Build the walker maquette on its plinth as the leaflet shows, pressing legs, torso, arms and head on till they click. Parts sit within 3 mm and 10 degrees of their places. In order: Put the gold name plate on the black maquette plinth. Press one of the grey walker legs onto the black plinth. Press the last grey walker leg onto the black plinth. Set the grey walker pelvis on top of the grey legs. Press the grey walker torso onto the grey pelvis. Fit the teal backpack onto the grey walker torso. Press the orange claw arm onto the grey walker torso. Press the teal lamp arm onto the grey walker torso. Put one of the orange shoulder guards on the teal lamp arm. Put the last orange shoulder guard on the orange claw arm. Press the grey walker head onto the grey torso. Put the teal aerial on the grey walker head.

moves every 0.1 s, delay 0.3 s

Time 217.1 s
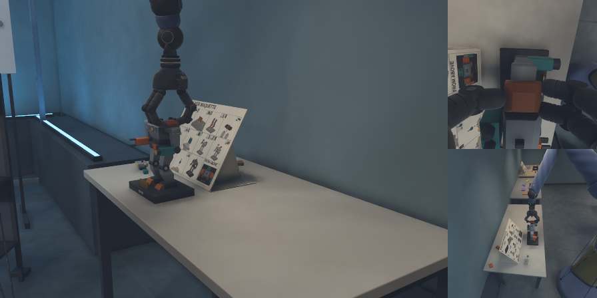C513 R459553571497600500417498444037t500470657i515530660m485530660e433370522

Rt500497502
hold
Rt500498501
Rt500499501i500501501
hold
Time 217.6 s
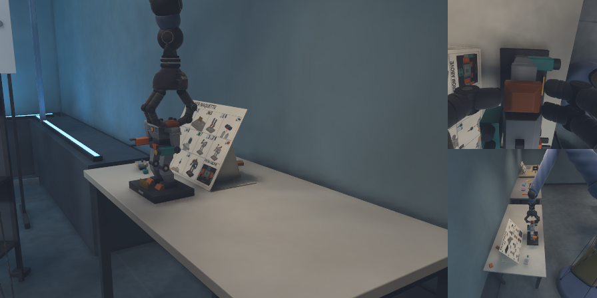C513 R459553571497600500417498444047t500465659i515534661m485534661e433370522

hold
R499486501
R497475504
R486476517
R474484531500501500500
R467489540500504500500
R465491543500507500500
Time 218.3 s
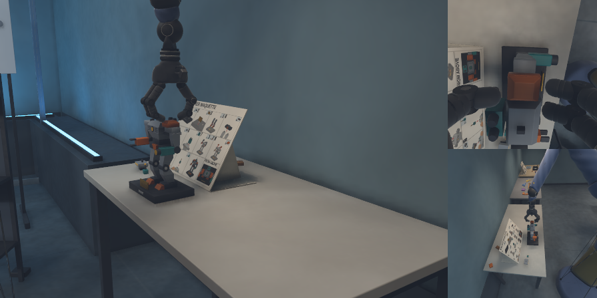C513 R458547572497600500417498444049t500463660i515535662m485535661e430367522

R465498543500508500500
R464505542500509501500
R465510542500509500500
R468513542500509500500
R470516542501509500500
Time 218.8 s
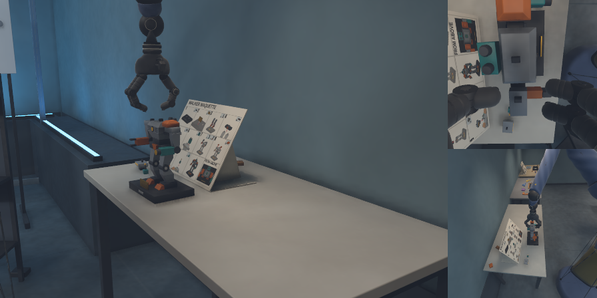C513 R441543594498600501412499453049t500463660i515535662m485535661e433368527

R471519542501509500500
R474520543501509500500
R476520544501509500500
R479520544500509499500
R481520542500509499500
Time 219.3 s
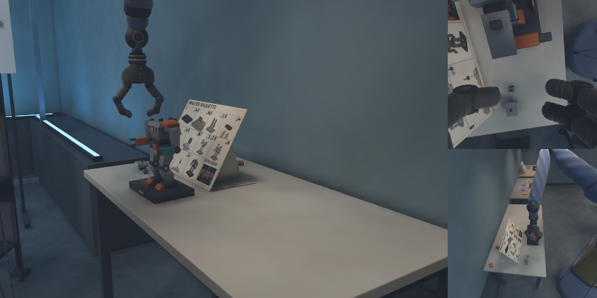C513 R425552617498600501405499469049t500463660i515535662m485535661e448387540

R484518540501508500500
R485515538501507500500
R487513538501507499500
R492512539500507499500
R495512540500507499500
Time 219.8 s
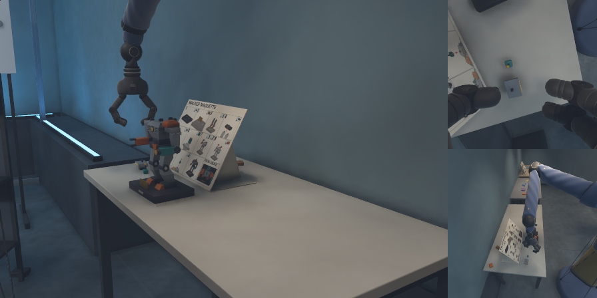C513 R415563640498600502401498485049t500463660i515535662m485535661e461422553

R498510537500507499500
R500507532500506499500
R502504529500505499500
R503503528501504499500e496526518
R504502526501504499500e498511519
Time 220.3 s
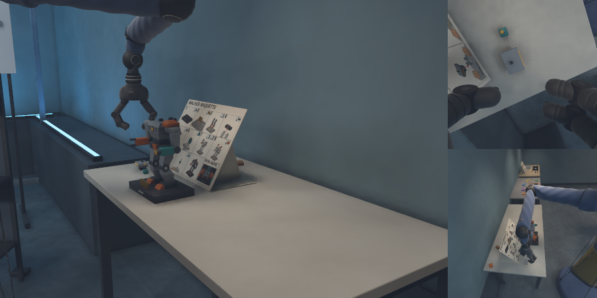C513 R413570660498600503400498498049t500463660i515535662m485535661e463460564

R505500524500504499500e500502518
R506499523500504499500e499500520
R506499523500504500500e499500518
R508497524501505500500e499498517
R511494525501505500500e500493517
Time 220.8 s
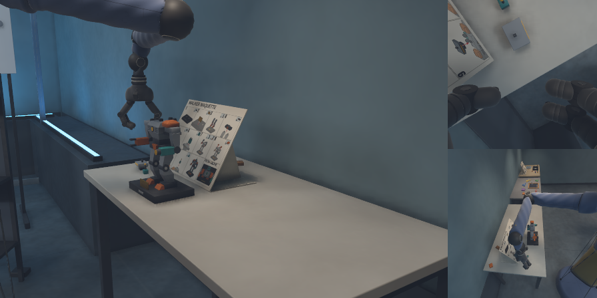C513 R415571675498600503400498506049t500463660i515535662m485535661e461473575

R513492526500505500500e499494520
R514491528500506500500e499494520
R518492532500507500500e498493524
R523491535500508500500e497492527
R528490537500508500500e497490526
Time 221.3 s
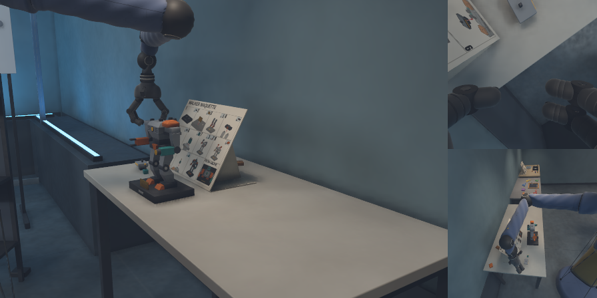C513 R421570689498600503401497515049t500463660i515535662m485535661e460471586

R533490537500509499500e496491527
R537490536500509499500e495492527
R539493535500509500500e494493528
R542498532500509500500e493492529
R544504526500509499500e493488529
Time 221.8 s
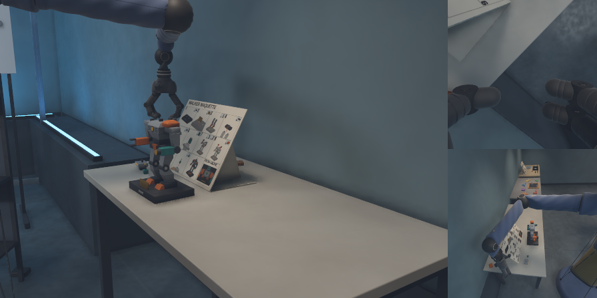C513 R437566709497600502405497530049t500464660i515535662m485535661e459467601

R545513519500507499500e493485525
R545522511501504499500e494487521
R542529504e494496518
R537532499e494506516
R528532496
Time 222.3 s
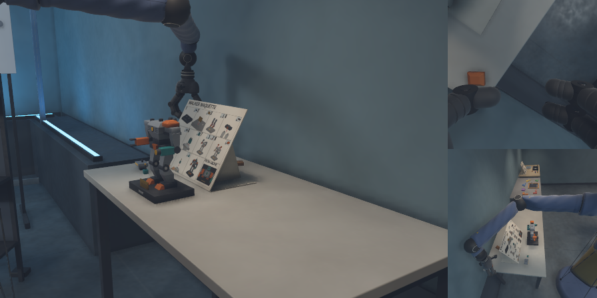C513 R460569723496600501410496544049t500463660i515535662m485535661e455460615

R520528496
R517525494500500499500
R516524493
R515524493
R514524492
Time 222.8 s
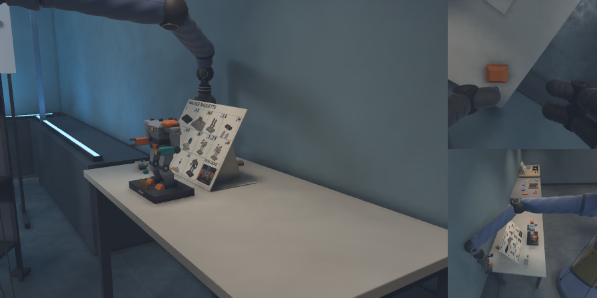C513 R477586723496600502411496544049t500463660i515535662m485535661e453462622

R512520493
R510515495
R507510497
R504507496
hold
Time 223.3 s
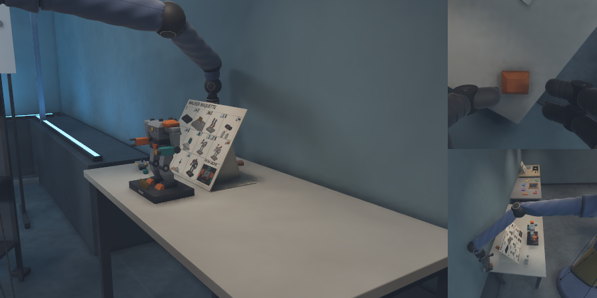C513 R486599720496600501411496544049t500463660i515535662m485535661e450468626

R500499498
hold
hold
hold
hold
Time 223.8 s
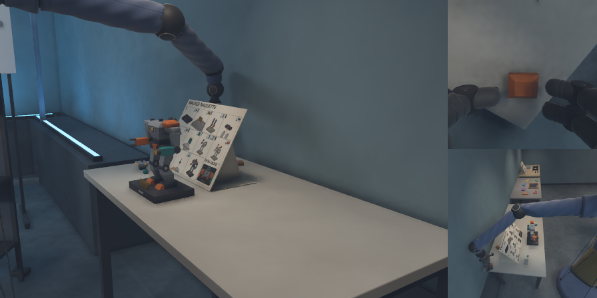C513 R488602720497600501411496544049t500463660i515535662m485535661e449470626

R498497499
hold
R498497498
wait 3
R498507500500499500500
R497516500500497500500
